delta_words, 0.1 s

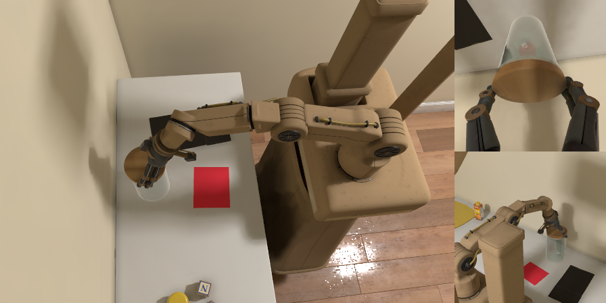R -152 866 349, -45 89 -3, 2 -2 -100, 97, tips 0 -57 123, 10 54 123, -10 54 124. Camera 1835, 6 91 41, 100 -6 0

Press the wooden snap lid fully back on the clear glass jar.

R down 5 close 15t500521503i500483502m500485502
